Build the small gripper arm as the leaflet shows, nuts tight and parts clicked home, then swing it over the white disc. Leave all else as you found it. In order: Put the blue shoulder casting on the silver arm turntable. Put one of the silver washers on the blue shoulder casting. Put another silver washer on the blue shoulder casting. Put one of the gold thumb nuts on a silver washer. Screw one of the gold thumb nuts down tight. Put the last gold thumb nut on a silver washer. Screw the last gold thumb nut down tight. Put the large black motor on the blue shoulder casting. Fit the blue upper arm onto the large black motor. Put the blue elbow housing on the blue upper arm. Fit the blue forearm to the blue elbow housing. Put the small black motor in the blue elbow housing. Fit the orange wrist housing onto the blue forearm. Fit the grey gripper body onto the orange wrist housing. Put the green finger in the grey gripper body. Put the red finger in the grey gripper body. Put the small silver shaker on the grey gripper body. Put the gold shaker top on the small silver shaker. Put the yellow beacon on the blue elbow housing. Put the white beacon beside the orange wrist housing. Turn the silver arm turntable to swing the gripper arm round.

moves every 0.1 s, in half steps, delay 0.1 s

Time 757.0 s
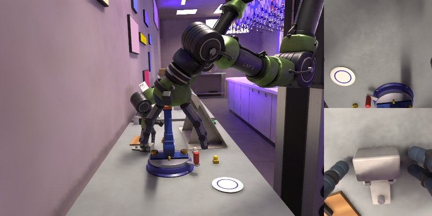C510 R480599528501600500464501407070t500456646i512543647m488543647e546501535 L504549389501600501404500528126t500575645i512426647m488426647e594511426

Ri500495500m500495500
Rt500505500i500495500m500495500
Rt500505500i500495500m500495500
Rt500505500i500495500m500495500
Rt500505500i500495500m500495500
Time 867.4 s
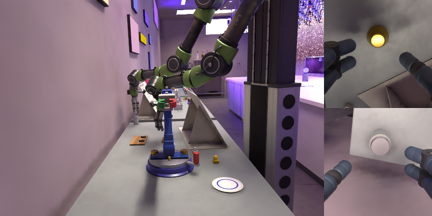C510 R449578666501600500526500403064t500459646i512540647m488540647e523504600 L500585559500600499560500580052t500535645i512466647m488466647e555506493

hold
L501498498
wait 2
R503504497 L504504499
R503512497 L504510499
R506522498 L506520500
R506530498 L505526503
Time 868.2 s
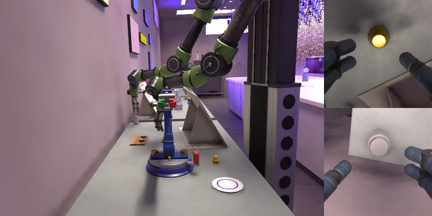C510 R449578665501600500526500403064t500459646i512540647m488540647e523504600 L500586559500600499560500580052t500535645i512466647m488466647e554506493

R508536498502500499500 L507530502
R507538496 L505530503
R507540494 L504530501
R507540494 L504532501
R505538496 L504532499
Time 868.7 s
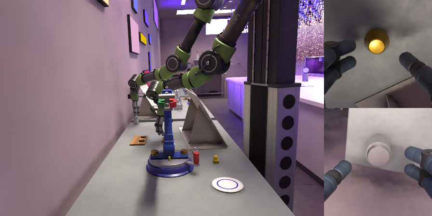C510 R450587665502600501526500403064t500459646i512540647m488540647e521503601 L501593559500600499560501580052t500535645i512466647m488466647e552504495

R506534498 L502532499
R504530499 L504526499
R504526499 L504522499
L504512499
hold
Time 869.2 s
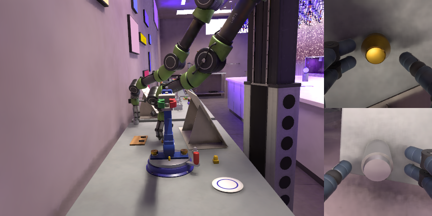C510 R450594665502600501526500403064t500459646i512540647m488540647e519501603 L501599559500600499560500580052t500535645i512466647m488466647e549502497

hold
hold
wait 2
R500498500t500505500i500495500m500495500 L505498494t500495500i500505500m500505500
R499498502 L505496494
Rt500505500i500495500m500495500 Lt500495500i500505500m500505500
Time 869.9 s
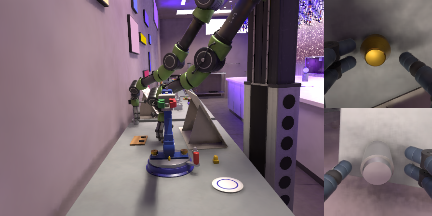C510 R450595665501600501526501403060t500461646i512538647m488538647e517500603 L501599559500600499560500580048t500533646i512468647m488468647e549502497

R500496500t500505500i500495500m500495500 Lt500495500i500505500m500505500
Rt500504499i500497499 Lt500497499i500503499m500503499
Rt500513497i500490498m500490498 Lt500488497i500509498m500509498
Rt500505499i500496499m500497499 Lt500497499i500503499m500503499
Rt500499500i500500501m500501500 Lt500490498i500508499m500508499
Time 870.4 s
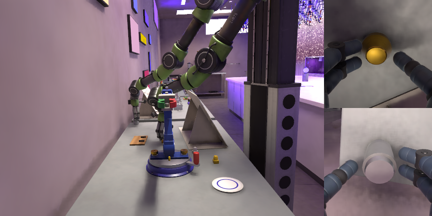C510 R449595665501600501526500403041t500471644i512529646m488529646e517499604 L501599559500600499560500580030t500523644i512476646m488476646e550502497

Rt500495501i500503501m500503501 Lt500505502i500498501m500498501
Rt500496501
Rt500504501i500495500m500496500 Lt500499502i500502501m500502501
Rt500504500i500495500 Lt500496501
Rt500505500i500495500m500495500 L503498497t500495500
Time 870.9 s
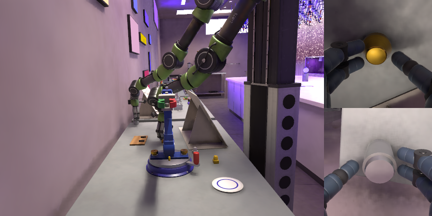C510 R449595665501600501526501403042t500470645i512529647m488530646e517499604 L501599559500600499560500580029t500523646i512477646m488477646e550502497

Rt500505500i500495500m500496500 Lt500494499i500505500m500505500
Ri500495500m500496500 Lt500494499i500504500m500504500
Rt500504500i500495500m500496500 Lt500495500i500505500m500504500
Rt500499500i500500499m500496500 Lt500501500i500499500m500505500
Rm500496501 Lt500501500
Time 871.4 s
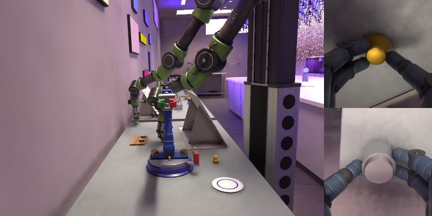C510 R449595665501600501526501403033t500475646i512524647m488524646e517499604 L501599559500600499560500580018t500517646i512482647m488483647e550502497

Rt500502499i500498499m500500501 Lt500493498i500505499m500503499
Rt500514496i500490498m500493498 Lt500482493i500513496m500509496
Rt500522492i500484496m500487495 Lt500481492i500514495m500511495
Rt500521492i500483495m500485494 Lt500481491i500516494m500514494
Ri500482494m500485494 Lt500480491i500518493m500516493
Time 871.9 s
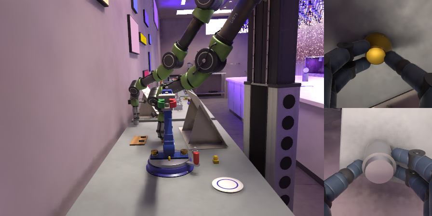C510 R449595665501600501526500403029t500477644i512524646m488522647e517499604 L501599559500600499560501580015t500515645i512482647m488484647e550502497

Ri500481494m500484494 Lt500478490i500521492m500519492
Rt500520493i500480494 Lt500475487i500524490m500522490
R504492499t500521492m500483494 L503494497
R502486499i500480493 L503488497
R502478499t500522492i500479493m500482494 L503480497m500521490
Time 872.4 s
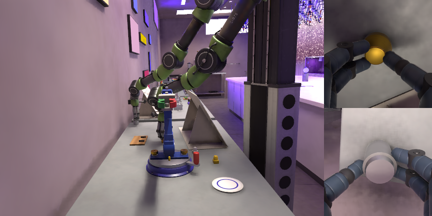C510 R449595665501600501526501403029t500477644i512524646m488522646e517499604 L501599559500600499560501580014t500514644i512482647m488485646e550502497

R501472498t500522491m500482493 L504474499
R503468497t500523491i500478492 L506468498
R503464497m500481493 L504462499
R504458499 L502458499
R504460499t500524490i500477492m500480493 L500460500
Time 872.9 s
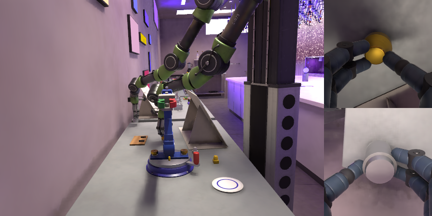C510 R449590665501600501526501403029t500477644i512524646m488522646e520501602 L501594559500600499560500580014t500514644i512482647m488485646e553505494

R504470499 L500470500
Rt500525489i500476491m500480492
Rm500479492
Rt500526489
L501498498
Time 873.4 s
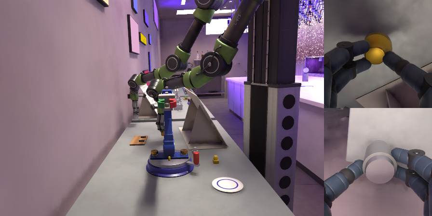C510 R449585665501600501526501403028t500478644i512524646m488522646e522503601 L501589559500600499560500580014t500514644i512482647m488485646e555506493

Lt500476488i500525489
R503486491 L498486494
R501468477500498500500 L494462487500496500500
R500456450499496498500 L489436472499490502500
R495454416499492496500 L486416452495482506500
R495458387499488496500 L480408435494476508500
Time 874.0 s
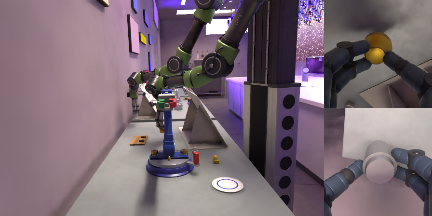C510 R449580659502600501527500404028t500478644i512524646m488522646e525506596 L499580555499600499556502583014t500514644i512482647m488485646e557508490

R492458369499486496500 L474410422492472509500
R491458365498484494500 L469414411494468508500
R491458367498484494500 L467418405493466506500
R493456373497484497500 L464424400495466506500
R498452375497484497500 L462430396495464504500
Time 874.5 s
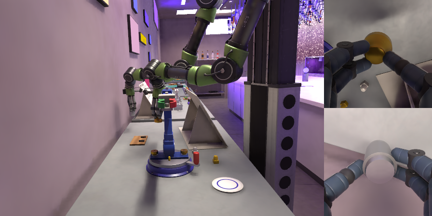C510 R447571632505600501538499407028t500478644i512524646m488522646e532512584 L492563538494600494536507593014t500514644i512482647m488485646e563512481

R500448377497482497500 L461438391495464504500
R505444377499482496500 L460444389497464503500
R507442377499480498500 L458450387498464501500
R509440378499480498500t500525490i500475490 L458454383498464501500
R509440378499480498500 L458456381500464500500
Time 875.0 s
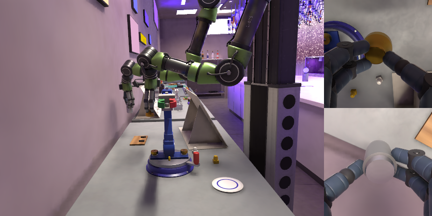C510 R447560607507600501549498413028t500478644i512523646m488522646e537514576 L483552516495600491512509599014t500514644i512482647m488485646e563513474

R507442379499480498500 L459458377499464498500
R507442377498480499500 L461462376501466498500
R509438376498480499500 L463470377501466498500t500477489i500525488
R511438376498478499500 L467478378502468499500
R515442376499478498500 L469486378502468499500
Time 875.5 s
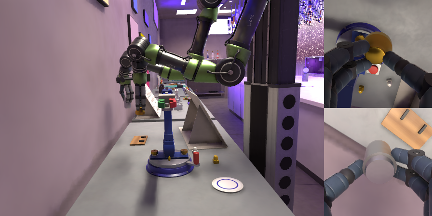C510 R448550585507600502560497420028t500477644i512523646m488522646e539515571 L475545493499600492489508599014t500514644i512482647m488486646e560513469

R517446376500478500500 L475490374504468499500
R519444377498478501500 L477492369504468499500
R521442377498478501500 L481494368504470499500
R521442375498478501500 L485494367504470499500
R522444372498478501500 L489494367504470499500
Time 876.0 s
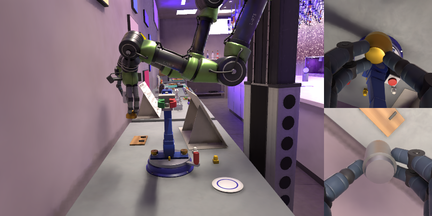C510 R451537557506600503573498432028t500477644i512523646m488522646e538515564 L469543465501600495466505594014t500514644i512482647m488486646e557512460

R524448372498478501500 L493496366504470499500
R526452371498478499500 L502498368504470499500
R526454371496476499500 L510498367502470499500
R526456371496476501500 L517498370502470501500
R527458375496478501500 L523500376502470501500
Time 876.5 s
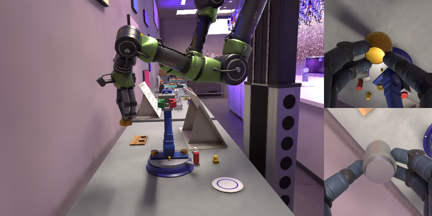C510 R455527530505600503583497445028t500477644i512523646m488522646e535512556 L469543437503600499446502584013t500514644i512482647m488486646e555510451

R527460375498478501500 L530500378502470501500
R527462375498478501500 L536496378502470501500
R527464375498478501500 L541492379502470501500
R530464376498478501500 L546490382500468500500
R532466378498478501500 L553488386500468500500
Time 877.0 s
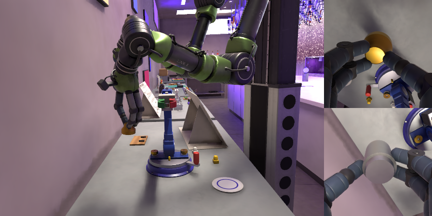C510 R460521507504600503590498457028t500477644i512523646m488522646e532509547 L474543414502600502431500572013t500514644i512482647m488486646e557510444

R534468377498478501500 L562488387500468500500i500526487
R538470378498480501500 L571486391498468501500
R543472378498480501500 L580486392498466501500
R545474378498480501500t500524491i500475490m500478491 L585484401498466501500
R544472376498478501500 L586484411498466501500
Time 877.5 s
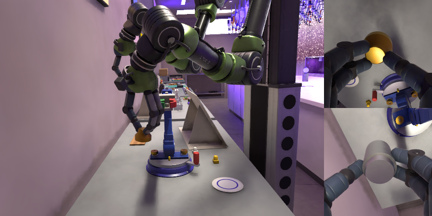C510 R467515481503600504596498471028t500477644i512523646m488522646e530503533 L487541391501600503416499554013t500514644i512482646m488486646e562509437

R546474375498478501500 L578486426496470499500
R549476379498480501500 L567490444496476499500
R553480379498480501500 L547492463498482499500
R554480381498480501500 L528494481
R555484379498480501500 L513496494t500478490
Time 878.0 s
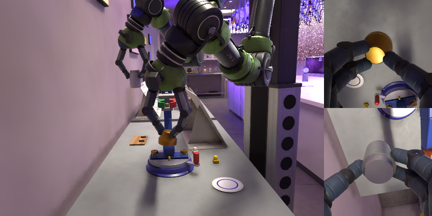C510 R476510455503600504599498485028t500477645i512523646m488521646e531495519 L501539377500600501408500538013t500514644i512482646m488486646e568510434

R559486378500480500500
R562490379500480500500
R564490380500478500500
R565494391499480498500
R569500404499482498500
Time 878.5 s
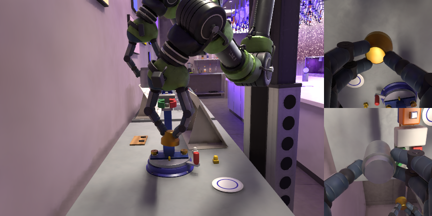C510 R489508427502600505600498502028t500477645i512523646m488521646e536481501 L501539377501600501407500537013t500515645i512483646m488486646e568510434

R568510427499486498500
R563520452
R547520475
R528514489
hold
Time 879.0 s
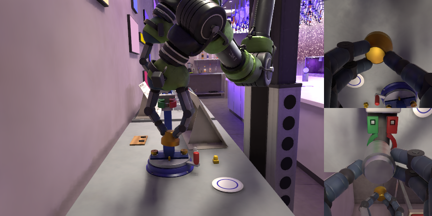C510 R500511416503600506600497508028t500477645i512523646m488521646e540476496 L502539377501600501407500537013t500515645i512483646m488486646e568510434

R505500503
hold
hold
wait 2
R502498506 L502496506
R502498508
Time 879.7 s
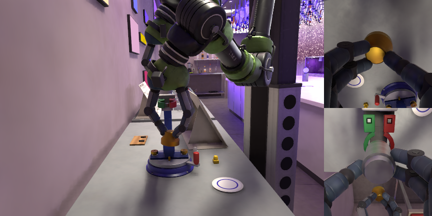C510 R500512416503600505600497508028t500477645i512523646m488521646e541476496 L501538377501600501407500537013t500515645i512483646m488486646e568510434

hold
L502498506
hold
hold
hold
R503502503
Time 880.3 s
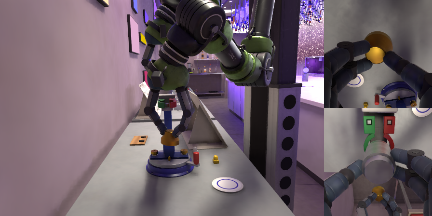C510 R501512416503600505600497508028t500477645i512523646m488521646e541477496 L501538377501600501407500537013t500515645i512483646m488486646e568511435

R503508503499500502500
R505514503
R507518502
R507518502499500502500
R507518502
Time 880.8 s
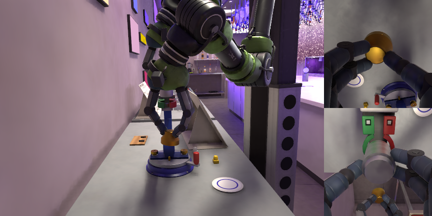C510 R501515416502600505600498508028t500477645i512523646m488521646e542478497 L501538377501600501407500537013t500515645i512483646m488486646e568511435

R505518503
R503516503
hold
hold
hold
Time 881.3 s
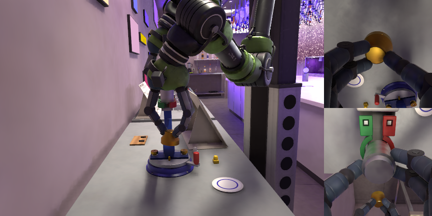C510 R501518416501600505600499508028t500477645i512523646m488521646e542479498 L501538377501600501407500537013t500515645i512483646m488486646e568511435

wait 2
R501498504
R499498504
R500502506i500475489m500480492
R500504506
R502506506
R501506504 Lt500478490i500527486
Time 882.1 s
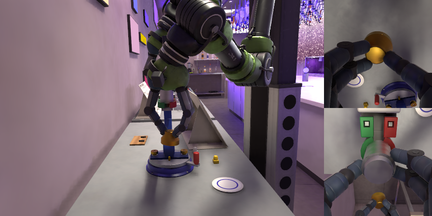C510 R501518416501600505600499508028t500477645i512522646m488521646e542479498 L501538377501600501407500537013t500515645i512483646m488486646e568511435

R503506503
R501508504
R501508504
R501508504
R501506504
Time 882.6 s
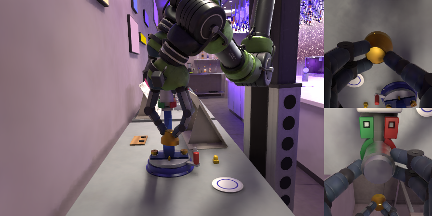C510 R501520416501600505600499508028t500477645i512522646m488521645e542480498 L501538377501600501407500537014t500515645i512483646m488487646e568511435

R502508506
R502506506
R502508506
R503508503
R503510503
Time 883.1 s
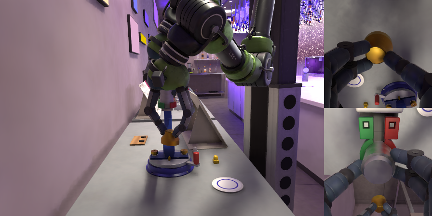C510 R501521416501600504600499508028t500477645i512522645m488521645e542480498 L502538377501600501407500537014t500515645i512483646m488487646e568510435

R502498506
hold
hold
hold
hold
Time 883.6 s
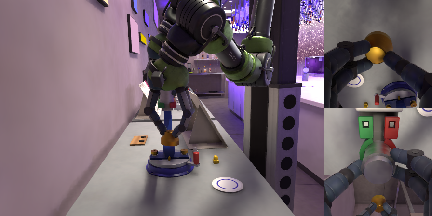C510 R501521416501600504600499508028t500477645i512522645m488521645e542480498 L501538377501600501407500537014t500515645i512483646m488487646e568511435

hold
R502496506
R502494506
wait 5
R502496506
hold
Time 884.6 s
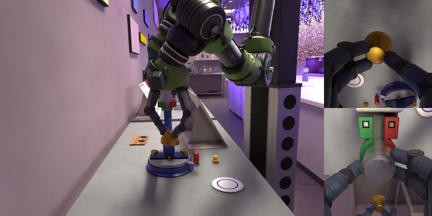C510 R501521416501600504600499508028t500477645i512522645m488521645e542480498 L501538377501600501407500537014t500515645i512483646m488487646e568511435

hold
hold
R502494506
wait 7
R502498506
hold
hold
hold
Rt500515495i500485494m500488496
Rt500503499i500497499m500498499
Rt500499500i500501500m500501500
Rt500498500i500502500m500502500
Rt500497500i500503500m500503500
Rt500494500i500506500m500507500
Rt500489500i500510500m500513500
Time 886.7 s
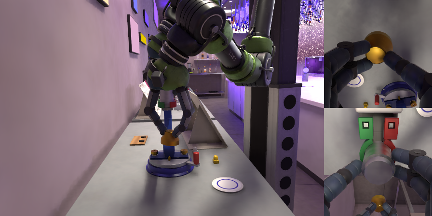C510 R501521417501600505600499508034t500473645i512525646m488524646e542480499 L501538377501600501407500537014t500515645i512483646m488487646e568511435

Rt500491501i500509501
R502498501m500507501
Rm500502501
hold
hold
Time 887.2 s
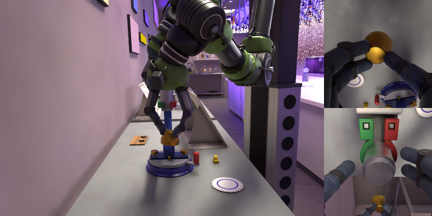C510 R501521416501600505600499508056t500463646i512535647m488536647e542480498 L501538377501600501407500537014t500515645i512483646m488487646e568510435

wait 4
R501488504
R499476504
R499464504
R499458504
R501454504
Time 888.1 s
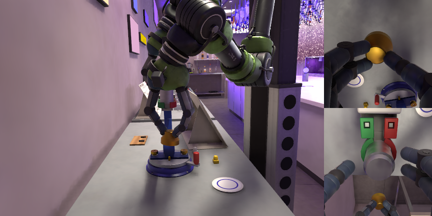C510 R501518417501600505600499508056t500463646i512535647m488536647e542480498 L501538377501600501407500537014t500515645i512483646m488487646e568510435

R503452503
R502456501
R502464501
hold
R503488503
